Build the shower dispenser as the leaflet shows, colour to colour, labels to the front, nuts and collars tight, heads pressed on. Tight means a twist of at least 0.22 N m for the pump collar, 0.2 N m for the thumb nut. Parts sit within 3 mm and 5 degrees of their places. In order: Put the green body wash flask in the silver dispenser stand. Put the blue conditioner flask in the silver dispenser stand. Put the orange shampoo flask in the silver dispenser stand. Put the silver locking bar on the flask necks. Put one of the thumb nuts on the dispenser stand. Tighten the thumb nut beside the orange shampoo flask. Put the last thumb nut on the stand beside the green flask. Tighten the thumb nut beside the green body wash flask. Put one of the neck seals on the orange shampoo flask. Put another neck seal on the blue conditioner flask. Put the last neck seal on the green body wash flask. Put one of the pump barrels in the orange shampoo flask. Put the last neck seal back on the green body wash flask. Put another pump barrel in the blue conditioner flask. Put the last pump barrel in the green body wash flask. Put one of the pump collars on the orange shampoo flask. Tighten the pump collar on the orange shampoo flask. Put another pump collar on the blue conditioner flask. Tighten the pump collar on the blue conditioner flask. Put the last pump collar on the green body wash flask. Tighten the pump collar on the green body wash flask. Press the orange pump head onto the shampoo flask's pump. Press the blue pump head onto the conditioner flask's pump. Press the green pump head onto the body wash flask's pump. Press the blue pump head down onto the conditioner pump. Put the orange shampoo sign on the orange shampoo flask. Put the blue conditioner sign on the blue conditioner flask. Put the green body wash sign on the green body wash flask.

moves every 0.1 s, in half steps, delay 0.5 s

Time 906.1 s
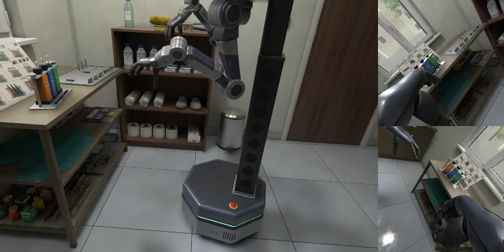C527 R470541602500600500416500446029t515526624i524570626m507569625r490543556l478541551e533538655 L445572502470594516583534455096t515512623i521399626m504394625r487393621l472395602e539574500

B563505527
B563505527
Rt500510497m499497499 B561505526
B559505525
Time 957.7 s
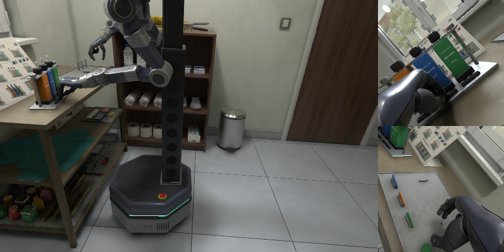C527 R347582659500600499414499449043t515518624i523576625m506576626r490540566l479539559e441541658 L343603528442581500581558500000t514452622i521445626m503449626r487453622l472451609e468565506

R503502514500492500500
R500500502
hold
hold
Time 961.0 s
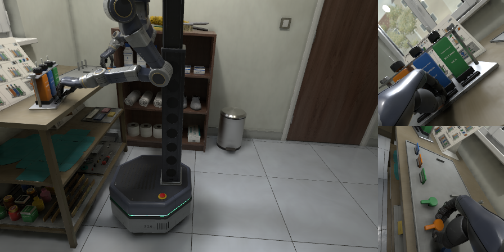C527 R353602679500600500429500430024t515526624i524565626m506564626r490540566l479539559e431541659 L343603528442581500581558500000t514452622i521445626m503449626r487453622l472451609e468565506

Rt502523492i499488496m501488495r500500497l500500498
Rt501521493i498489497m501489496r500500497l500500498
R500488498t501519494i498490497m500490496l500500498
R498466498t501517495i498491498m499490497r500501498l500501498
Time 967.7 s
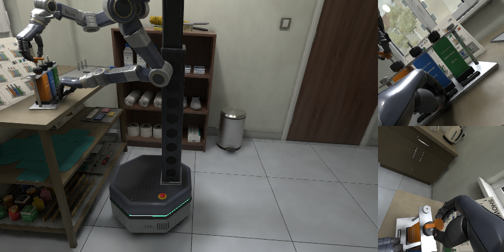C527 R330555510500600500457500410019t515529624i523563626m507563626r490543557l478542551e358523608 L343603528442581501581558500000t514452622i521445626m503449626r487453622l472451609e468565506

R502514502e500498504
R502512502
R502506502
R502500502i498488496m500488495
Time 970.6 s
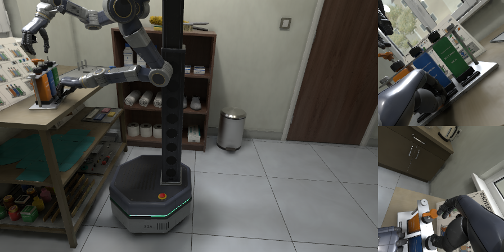C527 R332550525500600500447500415043t515518624i524576626m506576625r490541565l478539559e360521620 L343603528442581501581558500000t514452622i521445626m503449626r487453622l472451609e468565506

R513520607502536500500e575524566
R511518605500534500500e583524560
R511522603500534500500e586522551
R513524601502534498500e587522545
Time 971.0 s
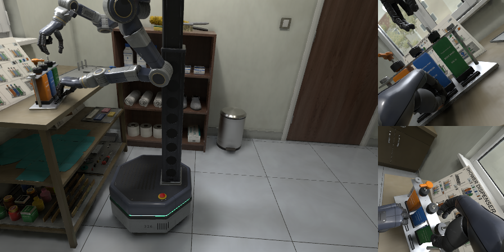C527 R335554548500600500427500432043t515518624i524576626m506576625r490540566l478539559e373527638 L343603528442581500581558500000t514452623i521445626m503449626r487453622l472451609e468565506

R511520601502534498500e591520539
R509518604502534500500e592516531
R511520603502534500500e593514522
R513520601502534500500e590514515
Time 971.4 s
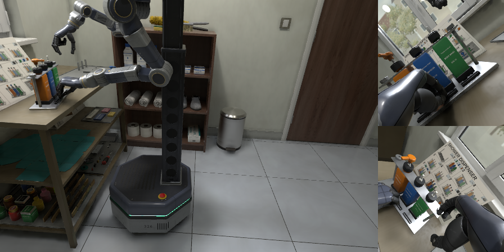C527 R338559572499600499411499454043t515518624i524576626m506576625r490540566l478539559e391533652 L343603528442581500581558500000t514451623i522445626m503449626r487453622l472451609e468565506

R513518601502536500500e587514507
R513520603500536498500e587510503
R513522603500534498500e580508498
R513520603502534500500e572508492
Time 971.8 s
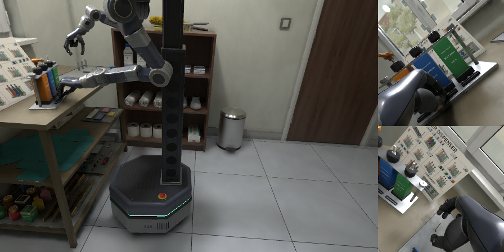C527 R340563596500600500402500479043t515518624i524576626m506576625r490540566l478539559e412537659 L343603528442581500581558500000t514451623i522445626m503449626r487453622l472451609e468565506

R513520603502534500500e561508490
R515520603502534500500e555506488
R515518603502536500500e547504487
R515518603502536500500e537504488
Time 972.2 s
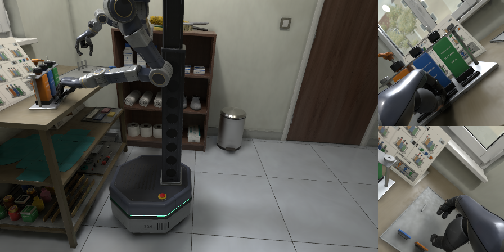C527 R343568619500600499400500506043t515518624i524576626m506576625r490540566l478539559e432540660 L343603528442581500581558500000t514451623i522444626m503449626r487453622l472451609e468565506

R513520603500534500500e529504489
R513520603500534500500e519504492
R513518605502536500500e512502495
R511518605502536500500e504502498
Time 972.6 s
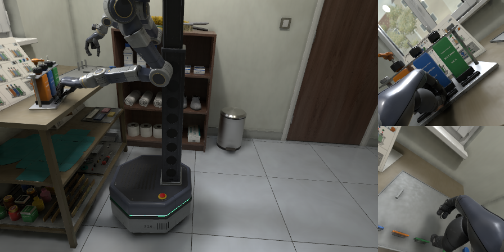C527 R347572642500600500405500533043t515518624i524576626m506576625r490540566l478539559e444541657 L343603528442581500581558500000t514451623i522444626m503449626r487453622l472451609e468565506

R511520605502534500500e496500500
R511522601502534500500e492500503
R511524587502532500500
R509526569502528500500
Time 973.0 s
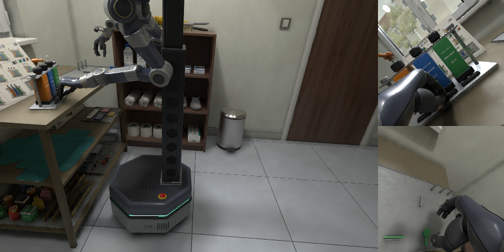C527 R350577666500600500418500557043t515518624i524576626m506576625r490540566l478539559e449542655 L343603528442581500581558500000t514451623i522444626m503448626r487453622l472451609e468565506

R505528544500520500500
R500526522
R499516508502502500500
hold
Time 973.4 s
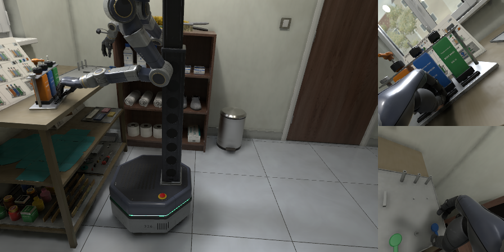C527 R353582689500600500435500576043t515518624i524576626m506576625r490540566l478539559e447542656 L343603528442581500581558500000t514451623i522444626m503449626r487453622l472451609e468565506

hold
hold
hold
hold
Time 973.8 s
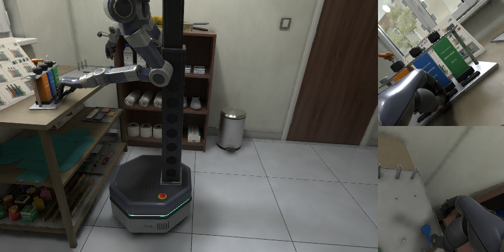C527 R354587696500600500442501581043t515518624i524576626m506576625r490540566l478539559e445544655 L343603528442581500581558500000t514451623i522444626m503448626r487453622l472451609e468565506

R498498496
hold
R498498496
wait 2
R499520494500502500500
R499540490e501516488
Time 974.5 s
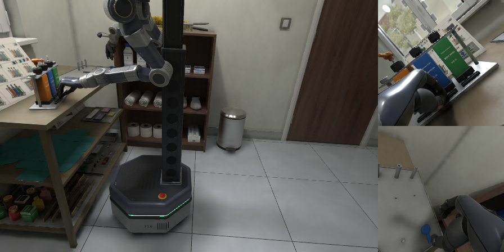C527 R354587695500600500442500581043t515518624i524576626m506576625r490540566l478539559e445544655 L343603528442581500581558500000t514451623i522444626m503448626r487453622l472451609e468565506

R499548490500502500500e501518486
R499548494e499518486
R498540496e499514488
R498528498e499510492
R500520498e499508494
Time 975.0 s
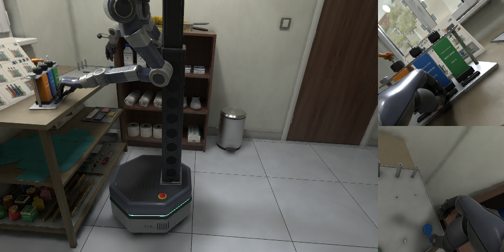C527 R354591694500600500443500582043t515518624i524576626m506576625r490540566l478539559e445546654 L343603528442581500581558500000t514451623i522444626m503449626r487453622l472451609e468565506

R500516498e500506496
R500510498e500504498
Re500502498
hold
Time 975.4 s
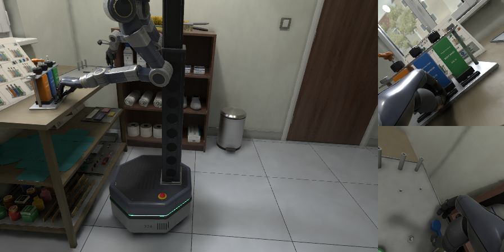C527 R354600694500600500443500582043t515518624i524576626m506576625r490540566l478539559e445549651 L343603528442581500581558500000t514451623i522444626m503448626r487453622l472451609e468565506

R498498498
Rt500504500i500494499m500496500
Rt500512500i500487499m500488500
Rt500512500i500488500m500488500
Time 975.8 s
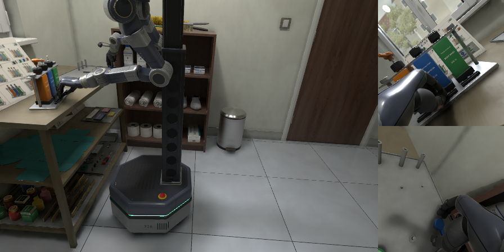C527 R354603694500600500443500582043t515518624i524576626m506576625r490540566l478539559e445550650 L343603528442581500581558500000t514451623i522444626m503449626r487453622l472451609e468565506

Rt500503500i499499500m500499500
Rt501512497i499495499m500495498r500501498l501500499
Rt502524492i498489496m499489495r500500497l501500497
Rt504532487i498482494m499483493
Rt502523492i498488496m499487495r500500497
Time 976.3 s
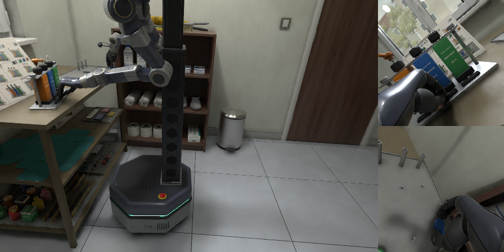C527 R354603694500600500443500582029t515524624i524568625m506569625r490540566l478539559e444550650 L343603528442581500581558500000t514451623i522444626m503449626r487453622l472451609e468565506

Rt502520493i499489497m500489496r500500497l501500498
Rt502519493l501500498
Rt501518494i499490498m500490497r500500497l500500498
R500496498t501516495i498492498m500491497l500500498
